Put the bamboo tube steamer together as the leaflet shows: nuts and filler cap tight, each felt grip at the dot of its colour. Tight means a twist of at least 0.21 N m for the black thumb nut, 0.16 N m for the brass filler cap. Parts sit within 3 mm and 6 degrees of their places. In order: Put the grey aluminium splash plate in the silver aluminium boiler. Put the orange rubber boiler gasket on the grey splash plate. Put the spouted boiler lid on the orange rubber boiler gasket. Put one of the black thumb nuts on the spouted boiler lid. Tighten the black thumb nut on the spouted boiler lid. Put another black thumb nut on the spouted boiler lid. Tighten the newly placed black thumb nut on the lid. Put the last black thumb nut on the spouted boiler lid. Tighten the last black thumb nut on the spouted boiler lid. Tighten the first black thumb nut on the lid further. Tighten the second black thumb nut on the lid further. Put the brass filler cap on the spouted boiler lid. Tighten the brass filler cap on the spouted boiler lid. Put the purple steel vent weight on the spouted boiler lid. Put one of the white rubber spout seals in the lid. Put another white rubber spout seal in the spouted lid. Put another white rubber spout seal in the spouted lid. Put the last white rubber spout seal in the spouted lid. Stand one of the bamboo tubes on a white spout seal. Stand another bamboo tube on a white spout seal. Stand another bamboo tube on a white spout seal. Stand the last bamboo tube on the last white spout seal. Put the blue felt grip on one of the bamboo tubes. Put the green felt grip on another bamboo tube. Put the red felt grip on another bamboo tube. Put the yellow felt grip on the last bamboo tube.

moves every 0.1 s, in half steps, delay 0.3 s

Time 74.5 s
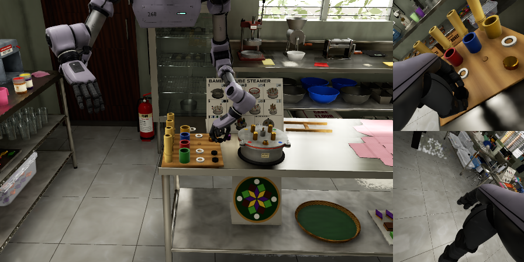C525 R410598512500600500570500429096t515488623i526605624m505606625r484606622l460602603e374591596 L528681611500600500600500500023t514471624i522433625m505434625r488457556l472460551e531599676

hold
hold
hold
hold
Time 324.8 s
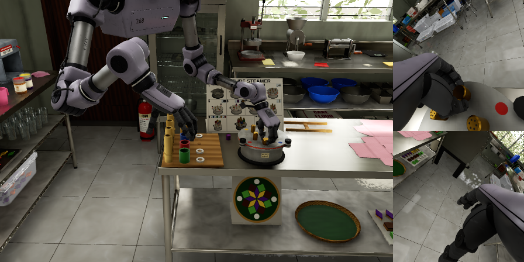C525 R483599457500600500599500489096t515488623i526605624m505606625r484606622l460602603e403591499 L577671591502600501463499593025t515473624i522432625m505434625r488458556l472460551e503602654

L496498498500610504500
L496498498501610503500
L496498498501608503500
L498498499502608501500t501486496i500506498
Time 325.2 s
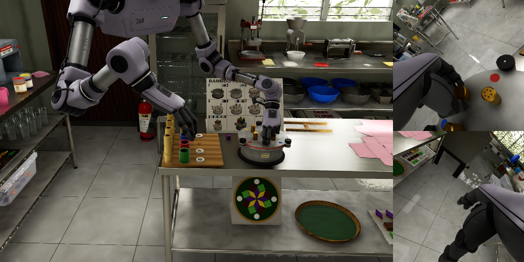C525 R483598457500600500599500489096t515488623i526605624m505606625r484606622l460602603e403591499 L577671591502600500539499592025t515473624i522433625m505434625r488457556l472460551e521598646

L498498499504606502500t501487496m500505498
L498498499504606502500t501488497
L498498499504610502500t501487497i500505499
L497498501504602500500t501485496i500507498
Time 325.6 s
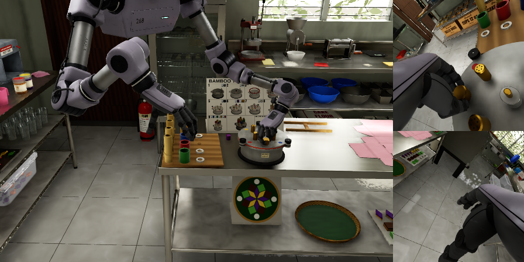C525 R483598457500600500599500489096t515488623i526605624m505606625r484606622l460602603e403591499 L577671591501600498592500539025t515473624i522433625m505435625r488457556l472460551e532594625

L497496501504568500500t501484496m500506498
hold
L497498501503506499500
hold
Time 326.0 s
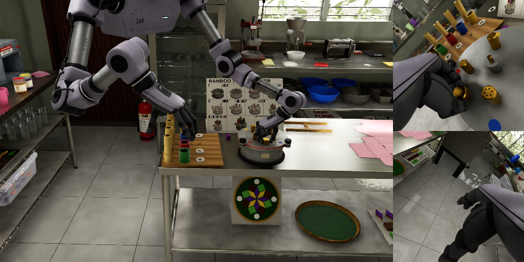C525 R483598457500600500599500489096t515488623i526605624m505606625r484606622l460602603e403591499 L577671591500600498597500474025t515474624i522433625m505435625r488457556l472460551e534590608

hold
L499500502503496499500t500488497i500505499m500504499
L499500502503494499500t500496500i500502500m500501500
L499494502502494501500t500501500i500499500m500499500
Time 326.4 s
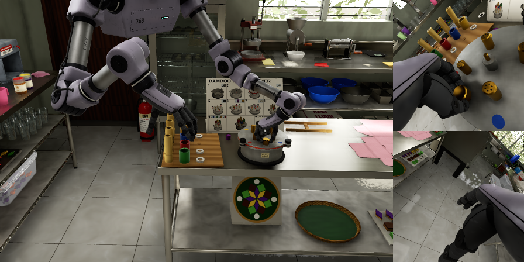C525 R483598457500600500599500489096t515488623i526605624m505606625r484606622l460602603e403591499 L577671591500600498596500471025t515474624i522433625m505435625r488457556l472460551e534590607

L499488502502488501500
L499490502501454498500i500499500m500499500
L499498502501416498500t500500499i500499500m500499500
L500500504500396500500t500502500i500497500m500497500
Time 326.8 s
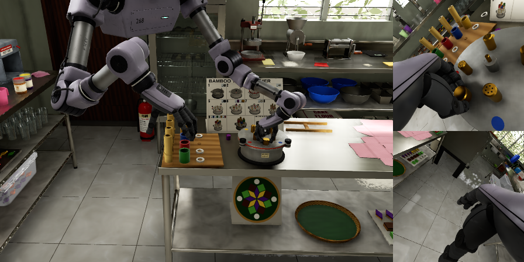C525 R483598457500600500599500489096t515488623i526605624m505606625r484606622l460602603e403591499 L577670591499600499597500475028t515476625i522432625m505434625r488457556l472460551e534590608

L501500503499390502500t501505500i500495500m500493500r500501503l500501502
L499500502497390501500t500504500r500501505l500501504
L500500500497390501500r500501505l500501505
L497500501497392501500r500501506l500501505
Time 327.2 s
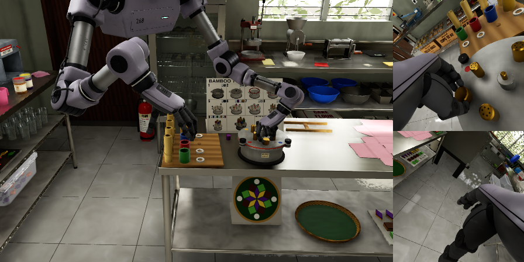C525 R483598457500600500599500489096t515488623i526605624m505606625r484606622l460602603e403591499 L577670591501600500591499542033t515478624i523429625m505430625r488457556l472460551e531595626

L498500499497390501500r500501505l500501504
L500500500498390499500r500501504l500501503
L500500500498390499500l500501502
L498500499498390499500r500501501
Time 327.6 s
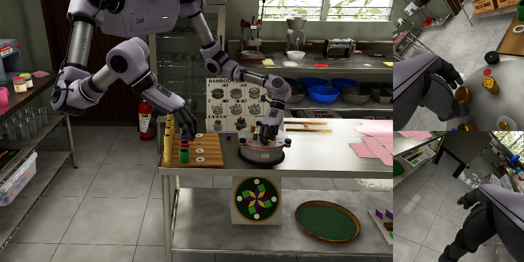C525 R483598457500600500599500489096t515488623i526605624m505606625r484606622l460602603e402591499 L577669591501600501544499590039t515480624i523426625m505426625r489459562l473461557e523598643

L498500499499390497500
L499500497499390497500r500500501
L498500499500392496500
L500500500500392496500
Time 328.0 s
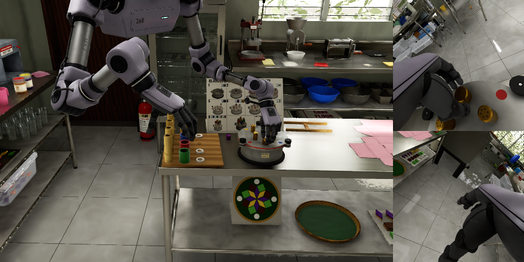C525 R483598457500600500599500489096t515488623i526605624m505606625r484606622l460602603e403591499 L577669591499600501468498595039t515480624i523426625m505426625r489460565l473463559e507600655

L501500498502390496500
L502500496502392496500
L500500496502390496500
L499500497501392498500
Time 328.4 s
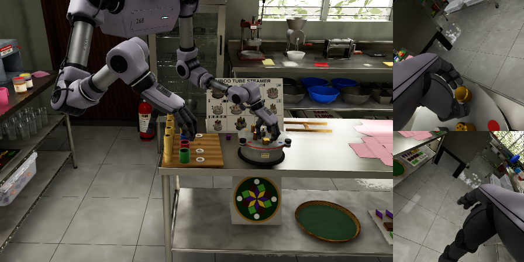C525 R483598457500600500599500489096t515488623i526605624m505606625r484606622l460602603e403591499 L577669591499600500411499545039t515480624i523426625m505426625r489460566l473463559e490605646

L501500498503392499500
L503498499503390499500
L503498499503390499500
L500500500503392499500
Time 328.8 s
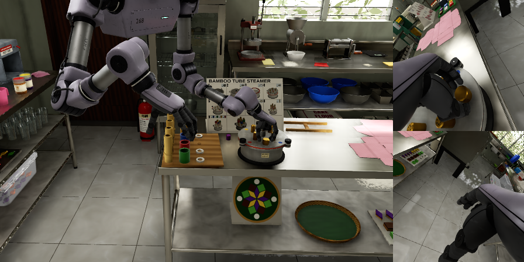C525 R483598457500600500599500489096t515488623i526605624m505606625r484606622l460602603e403591499 L577670591498600500408498460039t515480624i523426625m505426625r489460566l473463559e487606626

L501498498504392500500
L501498498504392502500
L502498501502394501500
L502498501502392501500
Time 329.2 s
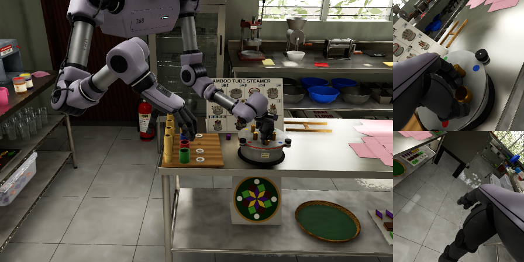C525 R483598457500600500599500489096t515488623i526605624m505606625r484606622l460602603e403591499 L577670591500600499455499411039t515480624i523426625m505427625r489460566l473463559e496604614

L500498500501400503500
L500498500501436503500
L499500502501472503500
hold
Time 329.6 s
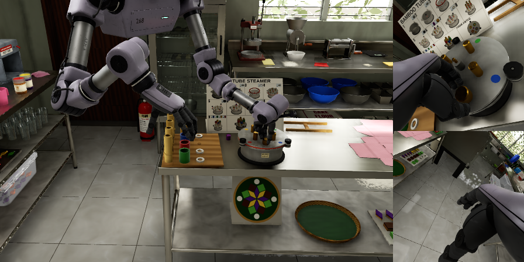C525 R483598457500600500599500489096t515488623i526605624m505606625r484606622l460602603e403591499 L577669590500600499537499407039t515480624i523426625m505427625r489460566l473463559e518596603

hold
hold
hold
L500508500500504500500t500497500i500503500m500503500
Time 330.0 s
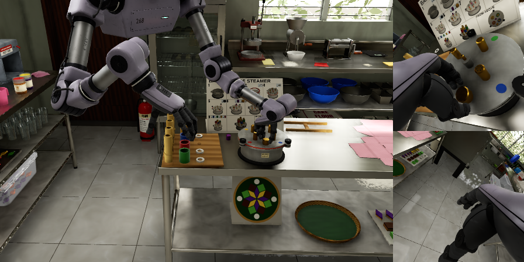C525 R483598457500600500599500489096t515488623i526605624m505606625r484606622l460602603e403591499 L577669591499600500548500412039t515480624i523426625m505427625r489460566l473463559e522594602

L500514500498506499500t500495500i500504500m500504500
L500514500498506499500m500504500
L499506502500512500500t500496500i500504500m500504500
L500502500500546500500t500497500i500504500m500503500
L498502499498584499500t500497500i500504500
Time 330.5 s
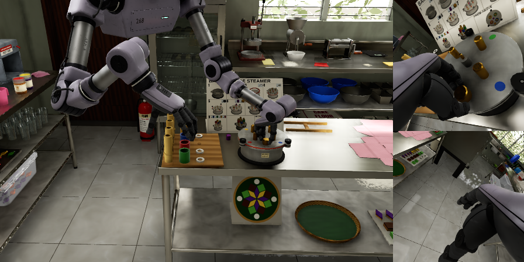C525 R483598457500600500599500489096t515488623i526605624m505606625r484606622l460602603e403591499 L577671591499600499546500411031t515476624i523430625m505432625r489460566l473463559e522594602

L498500499498604499500t500495499i500501500m500502499r500500499
L500500500501610498500t501484496i499507498m500507497r500500497l500499498
L503498499501608498500t502475491i499512496m500511495l500500497
L500498500499610497500t502478493m500510497r500500497
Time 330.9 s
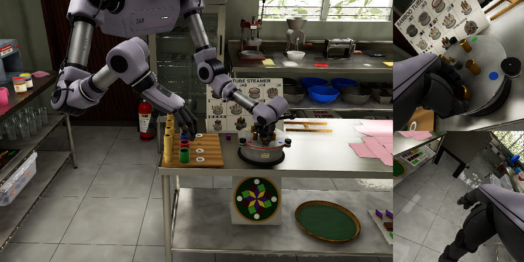C525 R483598457500600500599500489096t515488623i526605624m505606625r484606622l460602603e403591499 L577671591498600499497499400027t515474624i522432625m505434625r489460566l473463559e510600605

L502498501499608497500i499513497m500511497r500500497l500500498
L502496501499610497500m500510497l500500498
L502498501498608499500t502481494i499512497m500509497r500500497l500500498
L500498500498610499500t501483495i499511497m500508497r500500497l500500498
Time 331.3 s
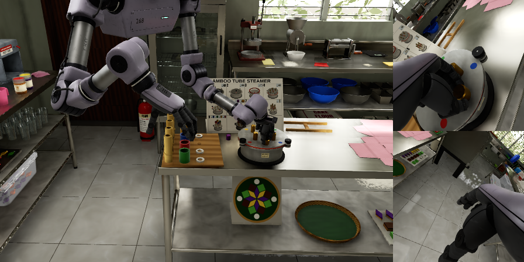C525 R483598457500600500599500489096t515488623i526605624m505606625r484606622l460602603e403591499 L577672591498600501435499424024t515472624i522432625m505435624r489460563l473462556e497604614

L501498498498608499500t501485496i499509498m500507498l500499498
L501498498496610498500t501487497m500506498r500499497l500499498
L501498498496610500500t501488497i499508498l500499498
L498498499497610501500t501488497m500505498
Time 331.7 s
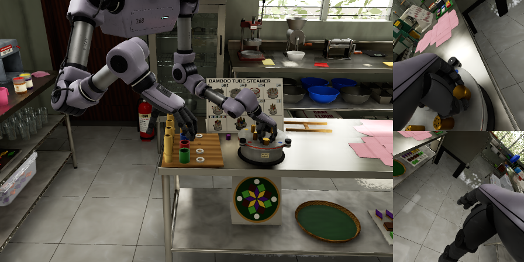C525 R483598457500600500599500489096t515488623i526605624m505606625r484606622l460602603e403591499 L577672591499600502400499501024t515472624i522432625m505435625r489460559l473462554e486606634

L498498499498608499500t501489497i499507498r500499499l500499499
L498498499497608501500l500499499
L498498499499608502500r500498499
L498498499499610502500l500499499
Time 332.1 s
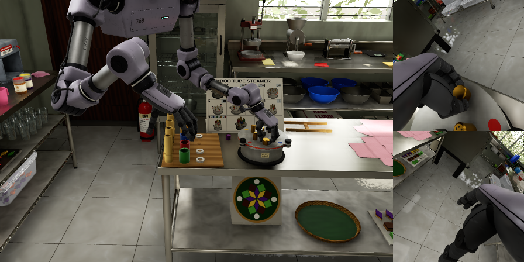C525 R483598457500600500599500489096t515488623i526605624m505606625r484606622l460602603e403591499 L577672591501600502430499572024t515473624i522432625m505434625r488459557l473461552e493604649

L498498499498610504500t501487497m500506498
L498498499498608504500i499508498
L498498499498608504500t501486496m500507498
L498498499501608503500t502486496
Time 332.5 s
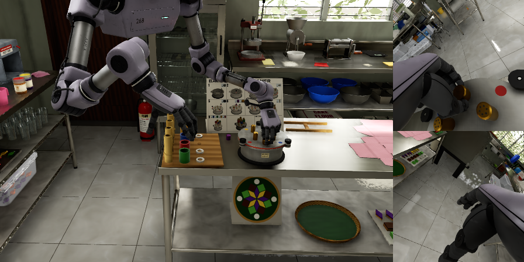C525 R483598457500600500599500489096t515488623i526605624m505606625r484606622l460602603e403591499 L577672591502600501491499600025t515473624i522432625m505434625r488457556l472460551e507601654

L498498499502610501500
L498498499502608501500
L500498500502608501500
L500498500502610501500t502486497i500506499m500505498
